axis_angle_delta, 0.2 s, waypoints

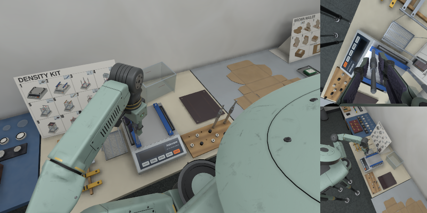R 530 16 1012, 0 0 -100, 96 28 0, 23. Base. Camera 207 156 1542, 51 -40 -76, -60 -80 1

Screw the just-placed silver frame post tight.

position: 0.0 0.0 0.0; rotation: -0.09 0.17 0.98 0.1
base: 0.0 0.0 0.0
